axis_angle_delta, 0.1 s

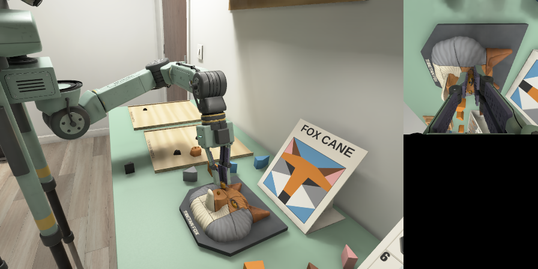R 532 -407 938, -5 -34 -94, 99 -14 0, 11. Base. Camera 216 -781 1311, 50 74 -45, 83 -55 2

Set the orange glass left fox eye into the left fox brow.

position: -0.1 0.0 -0.7; gripper: 0.8
base: 0.0 0.0 0.0
